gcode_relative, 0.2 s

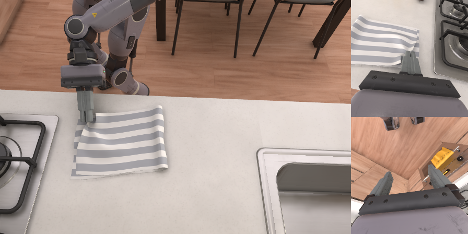R 341 12 605, 0 0 -100, 0 100 0, 94. L 442 626 407, 53 67 -53, 79 -62 0, 2. Camera 533 1007 972, -38 -36 -85, -73 69 3

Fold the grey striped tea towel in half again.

T2 G91 G1 X6.0 Y-4.3 Z0.7 A0.1 B0.1 C0.9 S3.9
